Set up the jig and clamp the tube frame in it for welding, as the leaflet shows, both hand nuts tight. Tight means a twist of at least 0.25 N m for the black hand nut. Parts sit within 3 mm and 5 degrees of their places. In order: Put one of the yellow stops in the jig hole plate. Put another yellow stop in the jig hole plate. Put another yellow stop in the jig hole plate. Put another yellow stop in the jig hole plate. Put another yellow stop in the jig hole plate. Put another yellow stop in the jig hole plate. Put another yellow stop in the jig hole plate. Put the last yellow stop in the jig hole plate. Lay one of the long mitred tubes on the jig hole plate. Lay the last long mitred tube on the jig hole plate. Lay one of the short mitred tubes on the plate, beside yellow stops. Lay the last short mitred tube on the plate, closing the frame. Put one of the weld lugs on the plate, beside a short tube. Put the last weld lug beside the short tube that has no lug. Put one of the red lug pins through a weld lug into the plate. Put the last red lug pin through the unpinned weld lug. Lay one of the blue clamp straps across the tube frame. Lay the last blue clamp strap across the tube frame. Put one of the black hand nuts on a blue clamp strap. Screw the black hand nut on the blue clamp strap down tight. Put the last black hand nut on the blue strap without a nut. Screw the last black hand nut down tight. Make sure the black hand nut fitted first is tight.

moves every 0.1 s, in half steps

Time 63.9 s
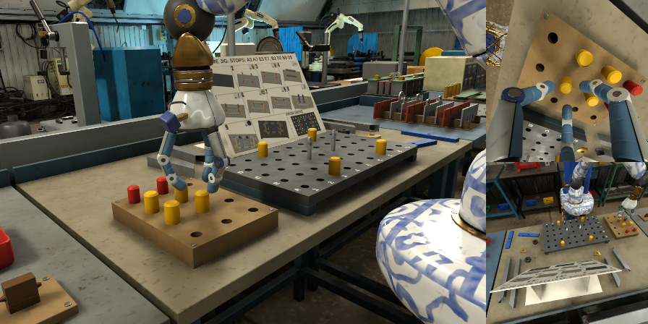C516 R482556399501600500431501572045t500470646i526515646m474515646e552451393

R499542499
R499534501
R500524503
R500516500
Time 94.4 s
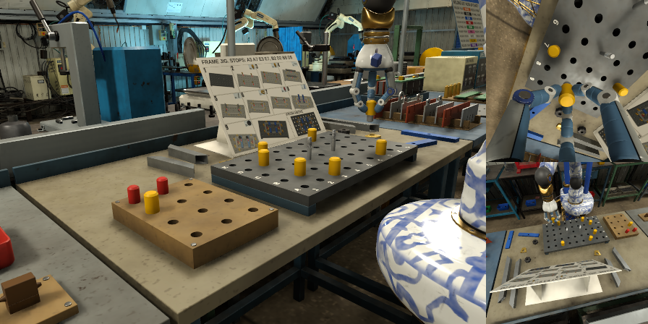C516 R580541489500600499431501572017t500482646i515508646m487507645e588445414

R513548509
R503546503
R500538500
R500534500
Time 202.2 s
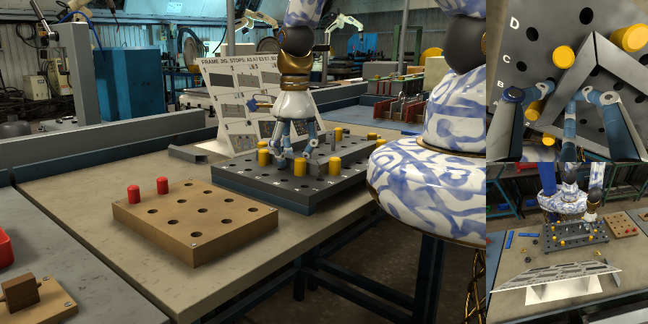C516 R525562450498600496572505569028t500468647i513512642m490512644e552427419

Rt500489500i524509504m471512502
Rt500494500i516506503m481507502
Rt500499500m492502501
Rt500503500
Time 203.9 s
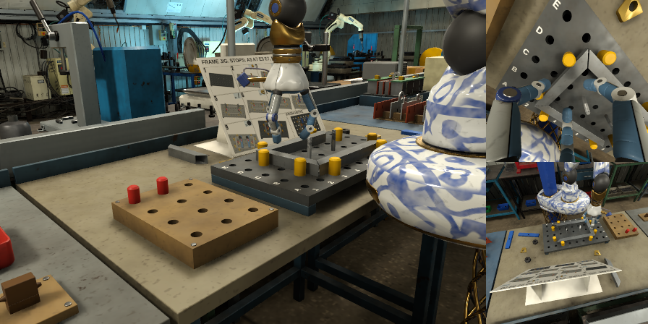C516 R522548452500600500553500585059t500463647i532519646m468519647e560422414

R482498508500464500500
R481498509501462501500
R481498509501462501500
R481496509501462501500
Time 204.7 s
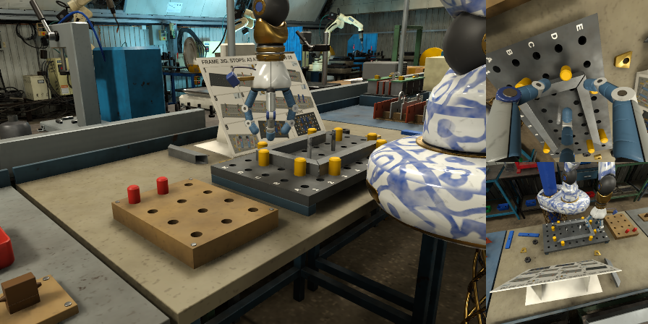C516 R514547457500600501502499600059t500463647i532519646m468519647e557424418

R481496509501464501500
R479496508501462501500
R481498509500462500500
R481498509500464500500
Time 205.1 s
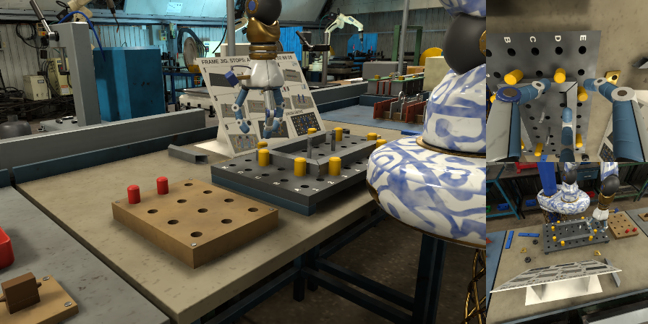C516 R510546459499600501475499597059t500463647i532519646m468519647e555425420

R482498511500464500500
R481496509501464501500
R482496508501464501500
R483496509503464500500
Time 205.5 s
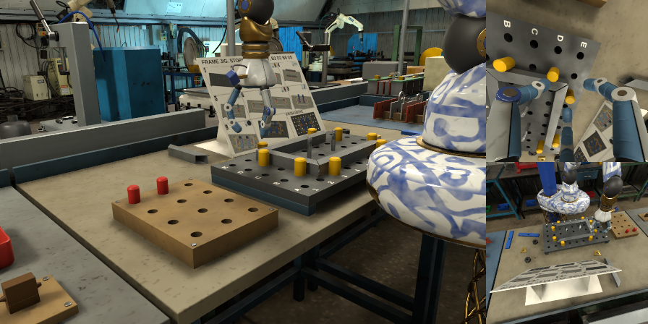C516 R506546461498600501451498587059t500463647i532519646m468519647e554426422

R483498509501464499500
R481496509500462500500
R481496509501462501500
R479496511501464501500
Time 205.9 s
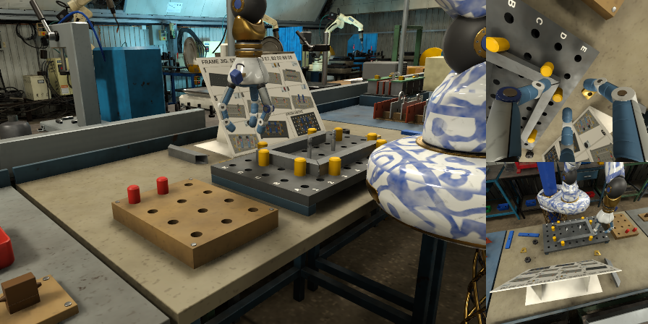C516 R503545464498600502429497571059t500463647i532519646m468519647e553427424

R478498509501464501500
R477500514501464499500
R475500515503464500500
R474502520503464500500
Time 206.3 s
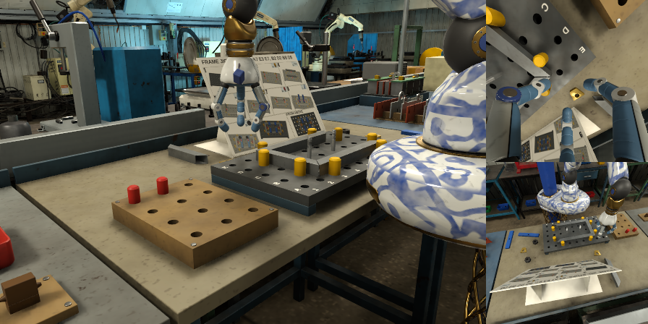C516 R498545467498600503413497550059t500463647i532519646m468519647e550429427

R471504522501464501500
R467504530501464501500
R463506531504462501500
R460508531504464501500
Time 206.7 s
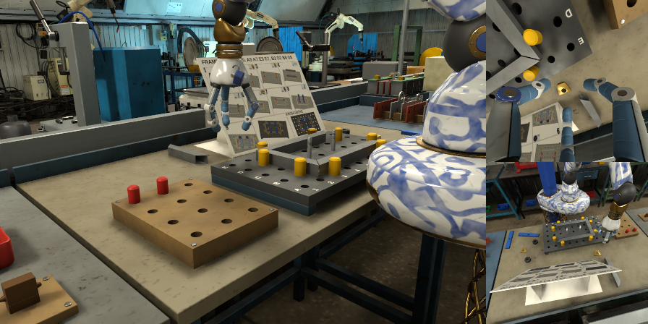C516 R491546473497600503403496525059t500463647i532519646m468519647e547433432

R460508531504464501500
R463508534504464501500
R462506533504464501500
R462506533504464501500
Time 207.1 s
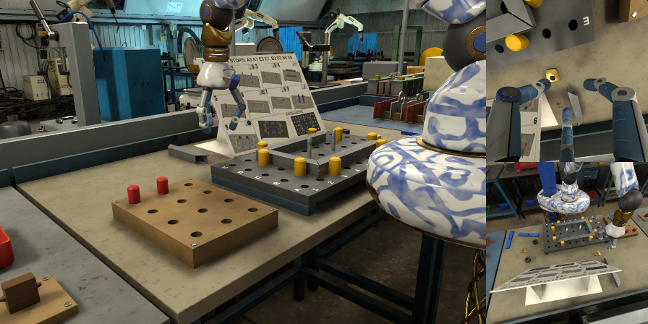C516 R482547480496600505400496499059t500463647i532519646m468519647e542439438

R460506531504464501500
R460508531504464501500
R463508531504464501500
R463508534504464501500
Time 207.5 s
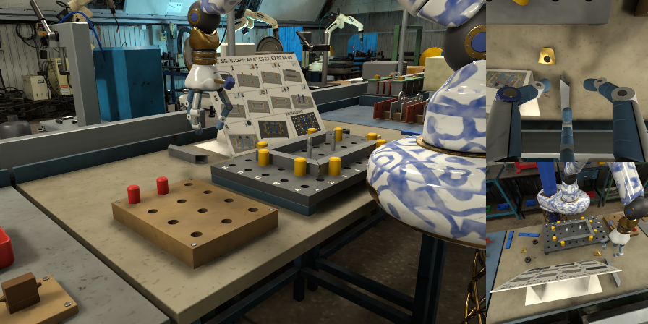C516 R473549487494600506404496473059t500463647i532519646m468519647e538446443

R463506534504462501500
R462506536506464500500
R462506533506466500500
R464508530504468501500
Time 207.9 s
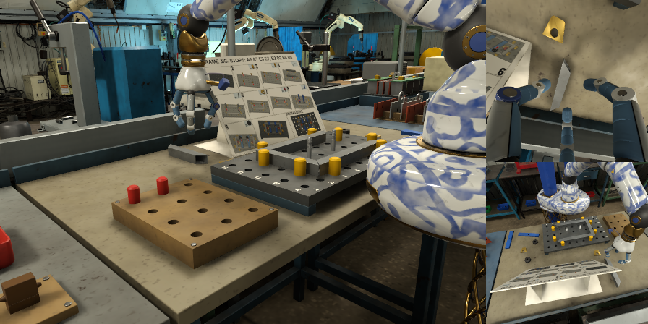C516 R465550495493599508414498448059t500463647i532519646m468519647e534454448

R469510528504470501500
R473512529504474501500
R473524527503480500500
R477536525503488500500
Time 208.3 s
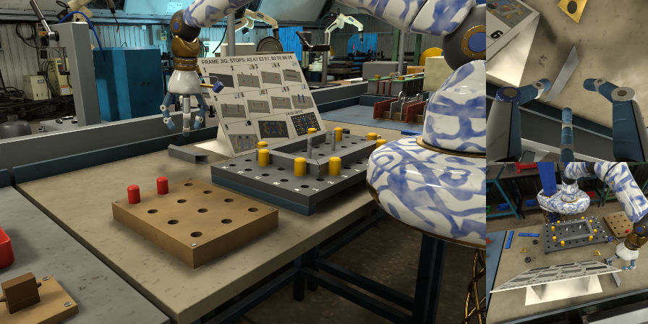C516 R459553500492599508426500433059t500463647i532519646m468519647e531464453

R483540522
R488534516
R492524512
R495516509
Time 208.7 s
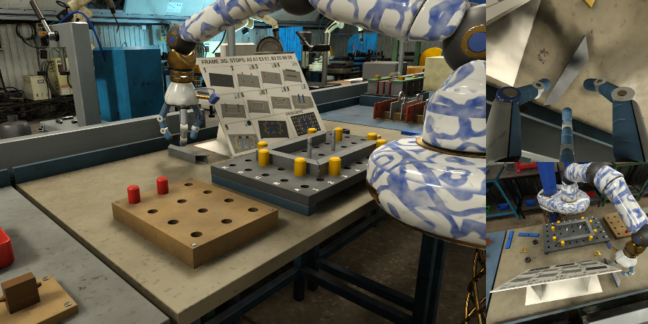C516 R456560504492599509427500432059t500463647i532519646m468519647e528473455

R499510504
hold
hold
hold
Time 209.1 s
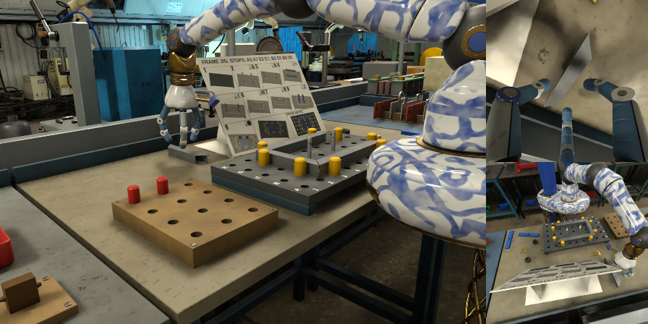C516 R456562505492599509427500432059t500463647i532519646m468519647e528474455

hold
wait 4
R499504499
R499510499
R500520497
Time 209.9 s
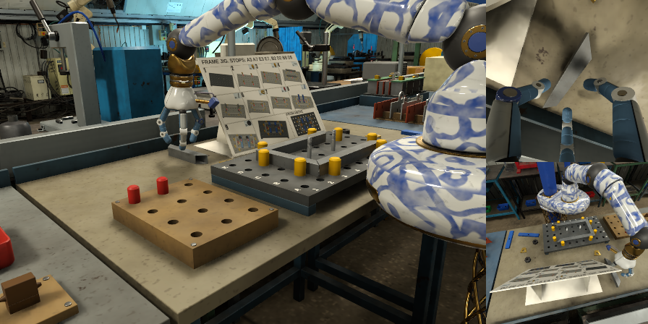C516 R455563504492599509427500432059t500463647i532519646m468519647e528475455

R500524497500498500500
R500526497
R499526499
R500524500
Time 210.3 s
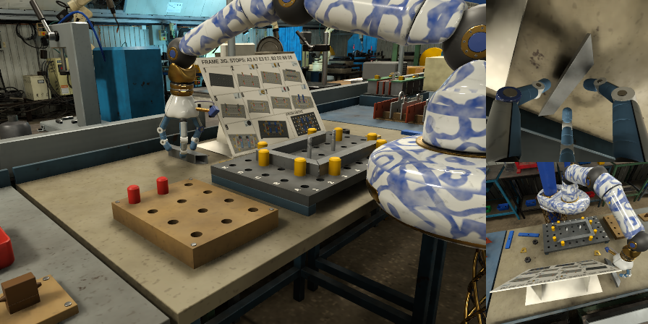C516 R455568504492599509428500431059t500463647i532519646m468519647e527477455

R500520500
R501514501
R501510501
hold
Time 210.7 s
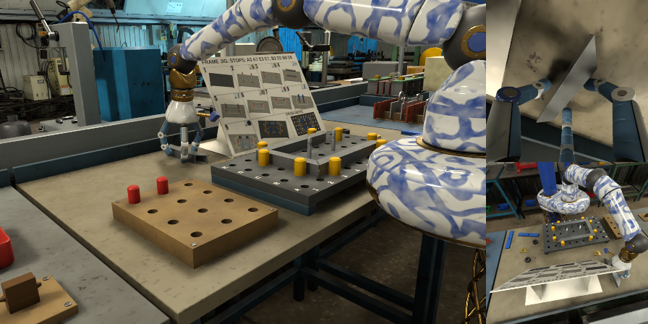C516 R455571504492599509428500431059t500463647i532519646m468519647e527479456

R500502500
hold
Ri500500501
Rt500503500i499499501m502498500
Rt500505500i497498501m504497500
Rt500505500i496497500m504497500
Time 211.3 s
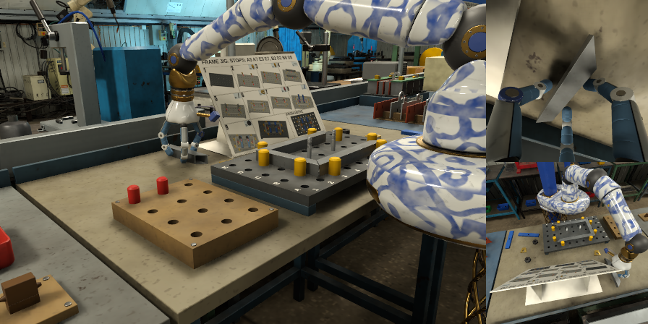C516 R455571504492599509428500431054t500466647i531518647m470517647e527479456

Rt500505500i496497500m504497500
Rt500505500i496497500m504497500
Rt500505500i496498500m505498500
Rt500505500i496498500m505498500
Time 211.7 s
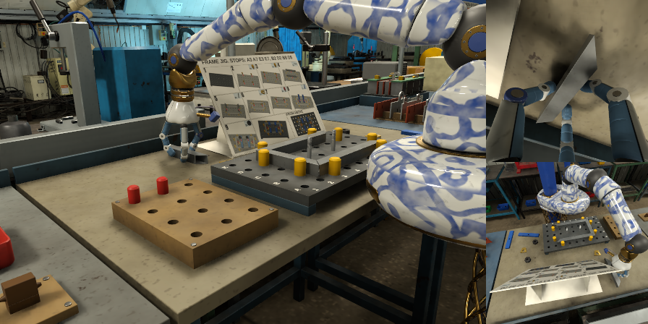C516 R455571504492599509428500431042t500472647i526515646m475514647e527480456

Rt500505500i496498500m505498500
Rt500501500i496498500m504497500
Ri496498500m504497500
Ri496498500m500500499
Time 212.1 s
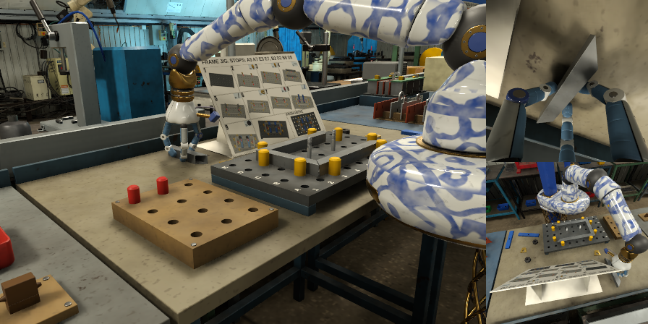C516 R455572504492599509428500431035t500473647i522513647m479513647e527480456

Ri496497500
Ri496497500m499500500
Ri496497500
Ri495497500
R500500500t500505498i495496497m504497498
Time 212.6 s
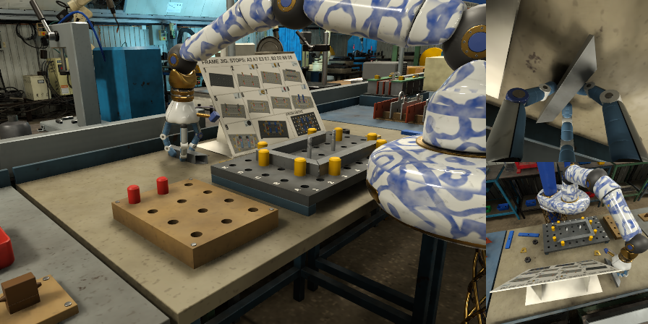C516 R455571504492599509428500431033t500473647i518512647m478513647e527479456

Rt500514495i485490492m515491493
Rt500522490i477485485m524486486
Rt500524488i477484484m523485486
Rt500526487i484484487m514486490
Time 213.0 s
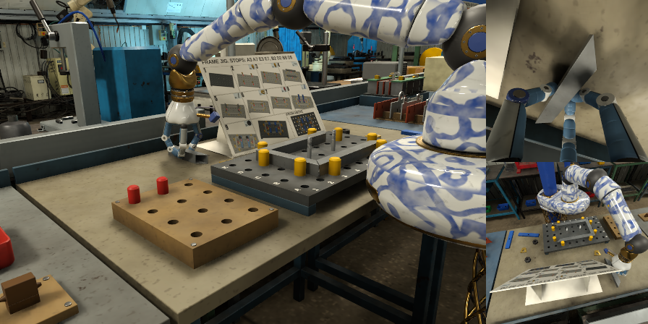C516 R455572504492599509428500431017t500475646i505510642m493510641e527480456

Ri491483491m507486494
Rt500524488i492482491m506485494
Ri492481491m505484494
hold
Rt500525488i494480491m504484494
hold
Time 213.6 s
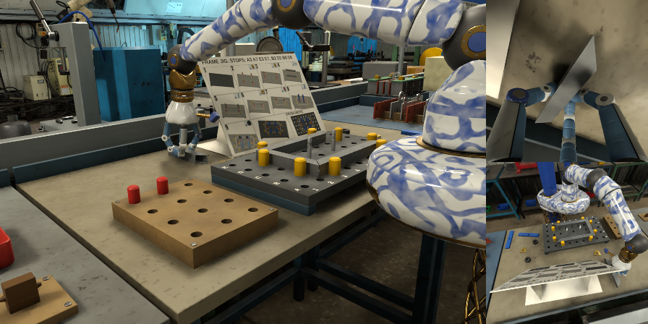C516 R455572504492599509428500431016t500475646i505510642m492509642e527479456

hold
R500492500t500526487i496479491m503483494
R501486499i496479492m502483495
R500476500
R500468500i498479492m501483495
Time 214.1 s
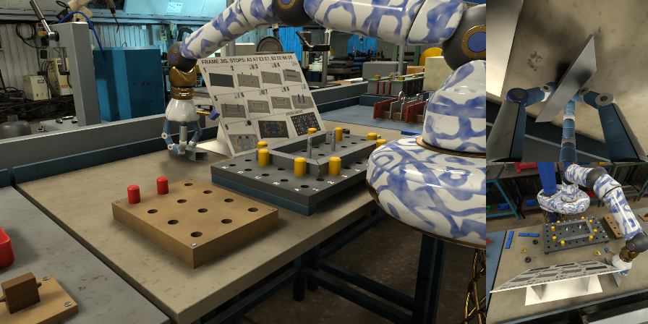C516 R455569504492599509428500431016t500474647i506509643m492509642e527478456

R501458501
R503450500i499479492m500483495
R501440499t500527486m499482495
R504436496
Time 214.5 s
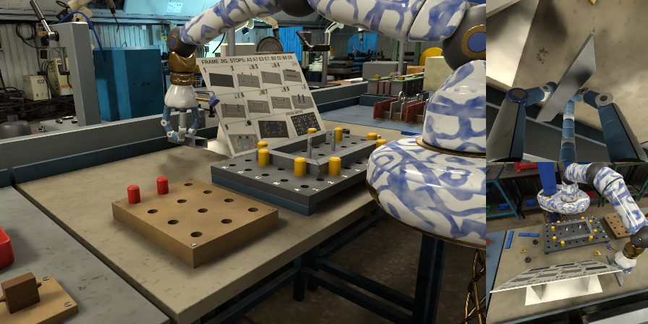C516 R455560504491599509428500431016t500474647i506508643m492508642e528473455

R518438484
R534444469
R549458455t500528486i499480494m499483496
R559474445
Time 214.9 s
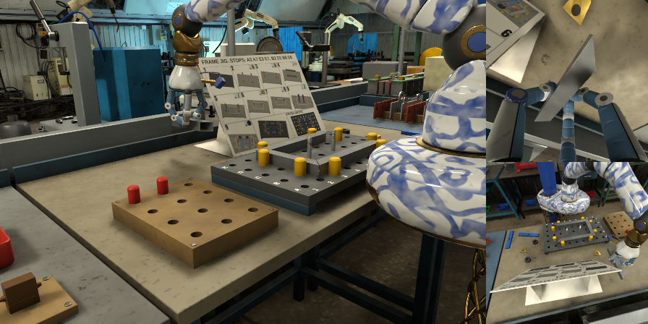C516 R461549498491599509428500431016t500473647i506508643m492508642e534457451

R563486441
R564488439
R563488441
R563488441
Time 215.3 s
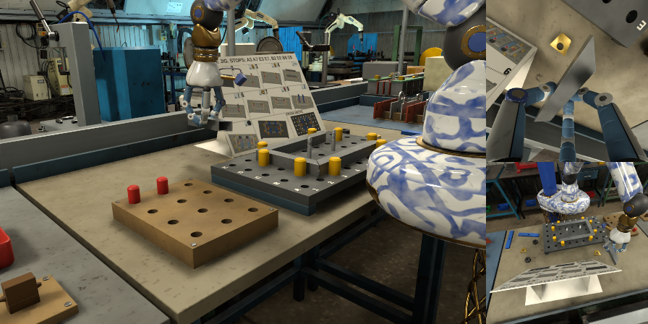C516 R474546486491599510428500431016t500473647i506508643m491508643e543441444

R564488442
R566488443
R570488450t500529485i500480493
R576490459
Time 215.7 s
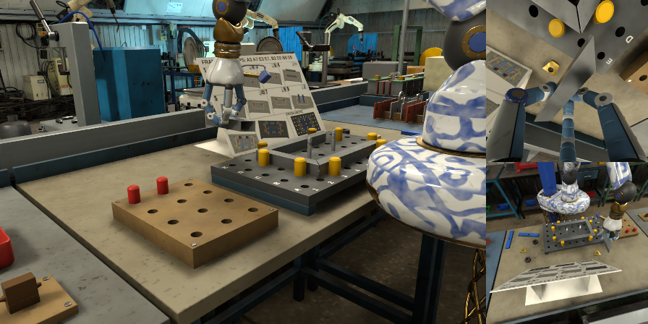C516 R488544475491599510428500431016t500473647i506508643m491508643e553431436

R578492471
R580492478
R582492491
R582494499
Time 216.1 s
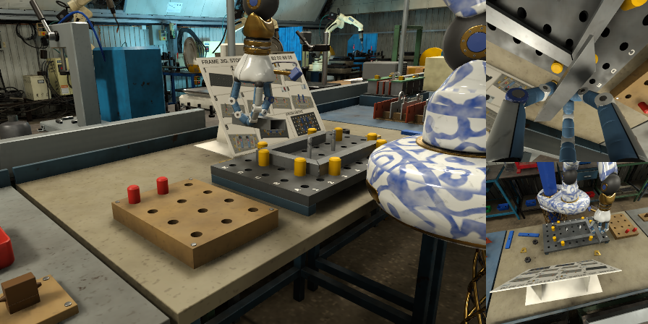C516 R505543470491599509428500431016t500473647i506508643m491508643e564423431

R585496508
R584496512
R581496518
R580496522
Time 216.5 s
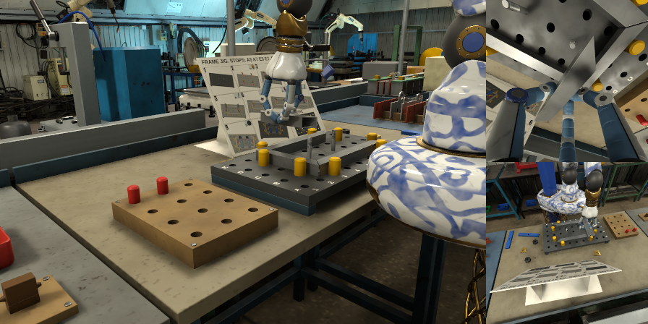C516 R522542472491599509428500431016t500473647i506508643m491508643e574419428

R579498524
R579500526
R579502529
R578502533
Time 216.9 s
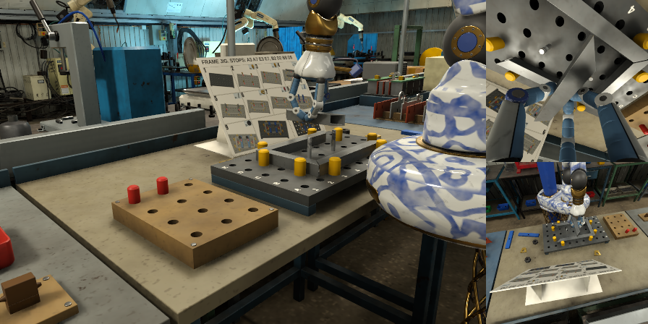C516 R538542477491599509428500431016t500473647i506508643m491508643e580418427

R575502539
R571502544
R566504544
R558504543
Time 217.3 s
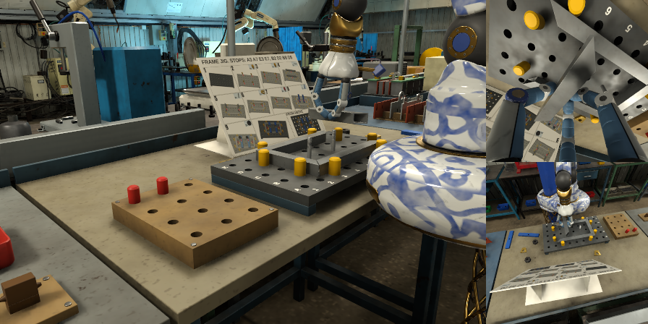C516 R553543486491599509428499431016t500473647i506508643m491508643e584418429

R553502540
R547502535
R538510530
R528518523
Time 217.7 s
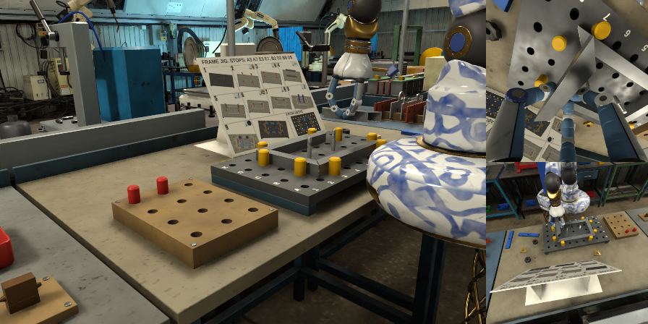C516 R563545493491599509428500431016t500473647i506508643m491508643e586419434

R518524513
R509524505
R503520500
R500514500
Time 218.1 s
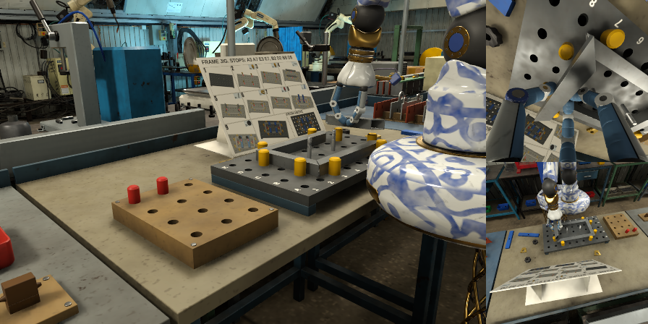C516 R566550495491599509428500431017t500473647i506508643m491508643e585420439

hold
hold
hold
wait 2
R499500499
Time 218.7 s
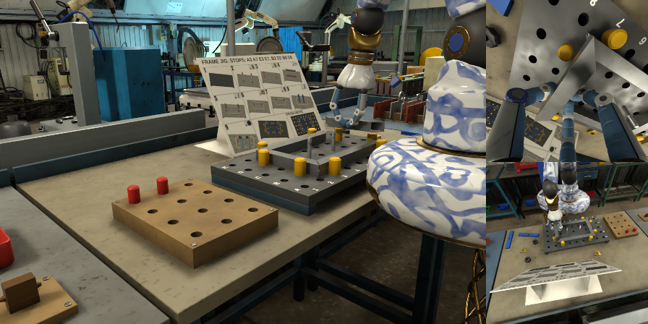C516 R566551495492599509428500431017t500473647i506508643m491508643e585421439

R500500497501498501500
R498500496501496501500
R498500496503496500500
R498500496503498500500
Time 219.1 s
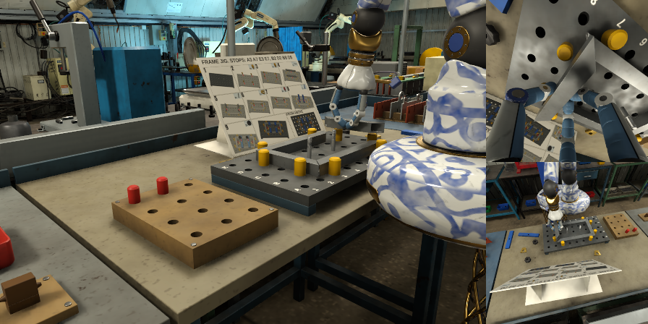C516 R565551494491599510429501429017t500473647i506508643m491508643e585421439

R498500496503498503500
R498502496
R501506499501498501500
R499508499
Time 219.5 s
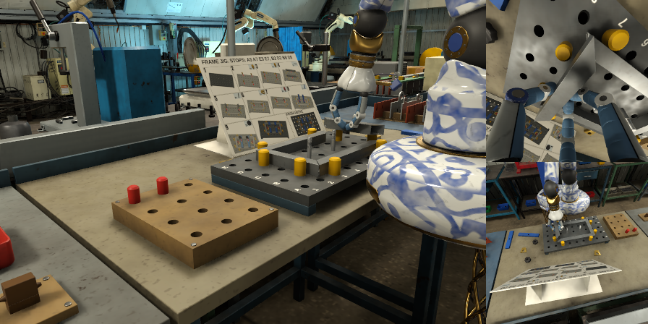C516 R565552494489599511430501429017t500473647i506508643m491508643e586421439

R499508499
R499508499
R500508500
R501506501
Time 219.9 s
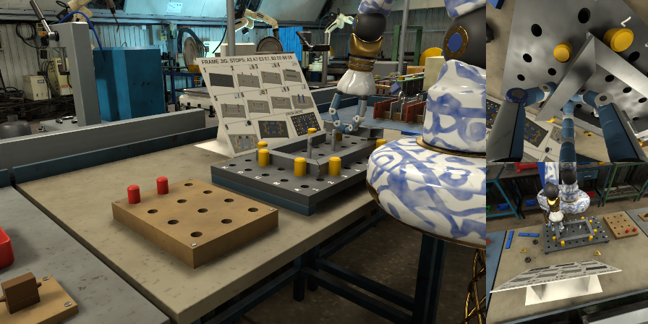C516 R565554494489599511430501429017t500473647i506508643m491508643e585421441

R503502503
hold
Ri501481494m500483495
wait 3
R500498500501500499500
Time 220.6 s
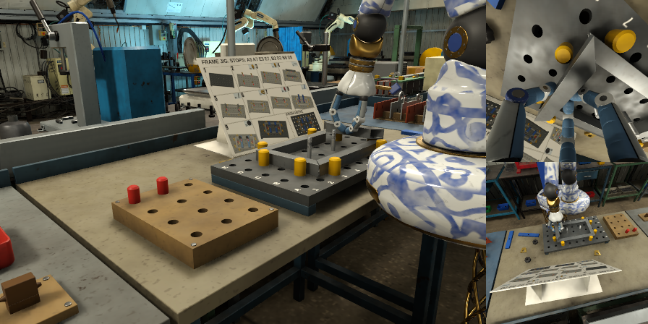C516 R565554494489599511430501429017t500473647i506508643m491508643e585422442

hold
hold
R501500499501500499500
hold
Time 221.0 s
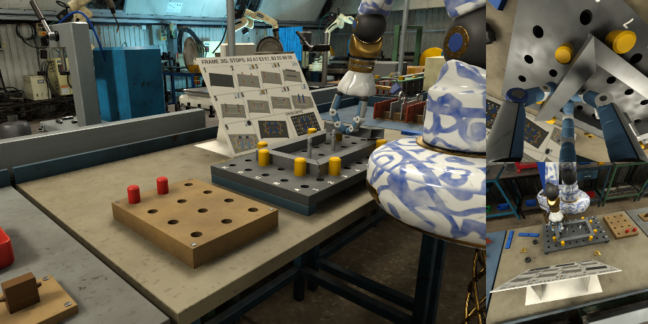C516 R565555494490599512430502428017t500473647i506508643m491508643e585422441

R500502500501500499500
R501504501501500499500
R501506501
R501506501
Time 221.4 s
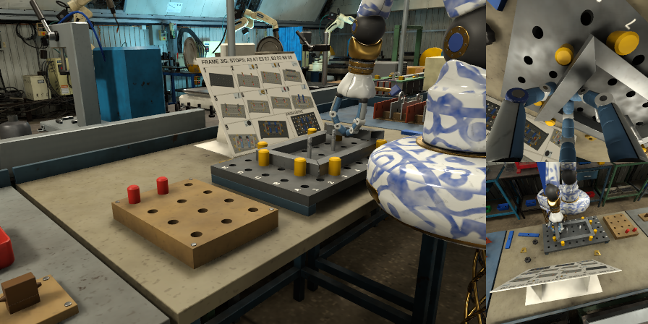C516 R565556494491599513430503428017t500473647i506508643m491508643e584422442

R500506500
R500508500
R501508499
R501508501
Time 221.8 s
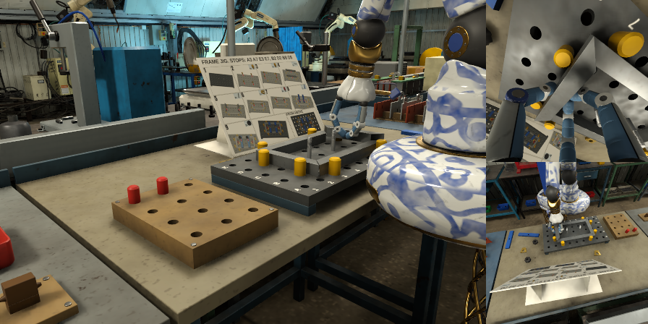C516 R566558494491599513430503428017t500473647i506508643m491508643e584423444

R501508501
R500508500
R500508500
R500508500
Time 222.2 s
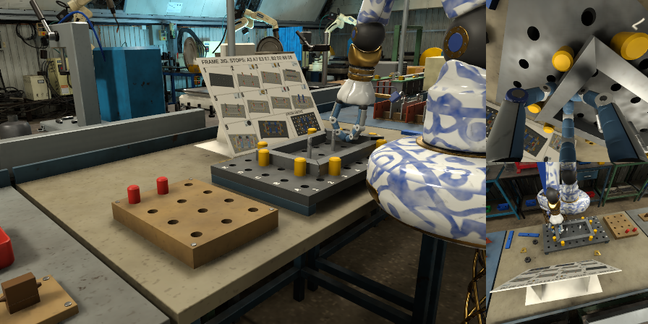C516 R566560494491599513430503428017t500473647i506508643m491508643e584424446

R500506500
R500506500
R500508500
R500508500
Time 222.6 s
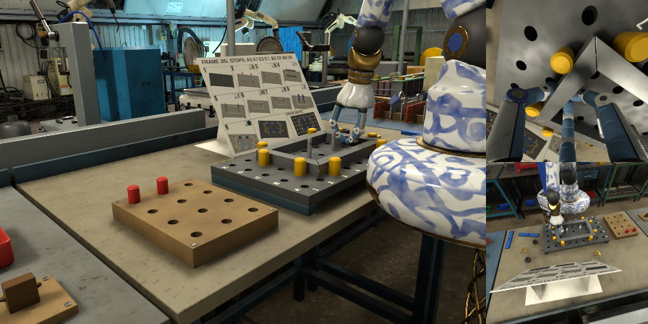C516 R565562494491599513430503428017t500473647i506508643m491508643e583425447

R500506500
R500498500
hold
hold
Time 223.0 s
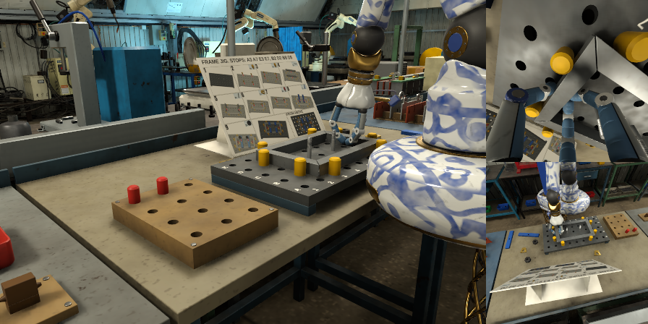C516 R565562494491599513430503429017t500474647i506508643m491508643e583425448

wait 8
R500500500t500526487i498485495m502487495
Rt500513495i498495498m500493498
Rt500499500i501500500m499500500
Rm499500500
Rt500498500i502500500m498500500
Rt500499500i503500500m497500500
Rt500497499i505501500m496501500
Rt500491499i520507502m483507502
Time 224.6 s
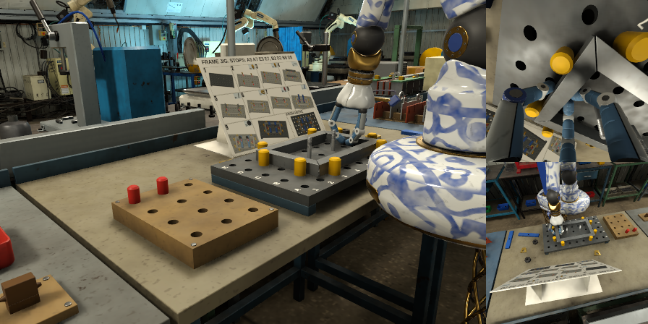C516 R565562494491599513430503428023t500470647i508510643m488510643e583425448

Rt500488500i528511503m477510503
Rt500492501i521508503m483508503
Rt500499501i510504502
Rt500503500i507503502
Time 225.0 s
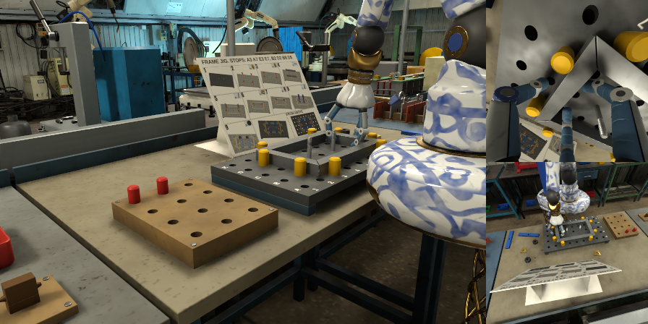C516 R565561494491599513430503429058t500460647i528517645m468519646e583425448

Ri507503502
Ri508503502
Ri509503502
R500496497499500499500i510504503
R500486497i510504503
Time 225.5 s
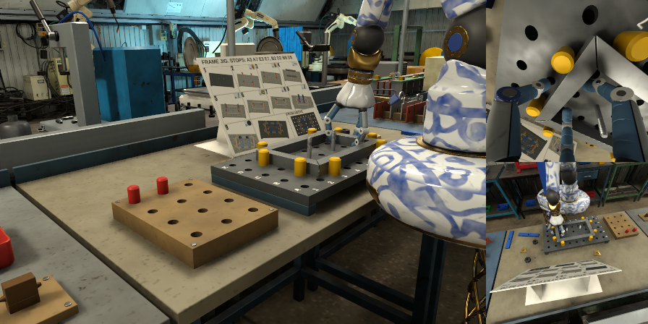C516 R566561494492599512430503429059t500462647i532518646m468519646e583424447

R499470499497500497500
R500456500494500497500i499500500
R505446510490502496500i495498499
R514440523488506495500
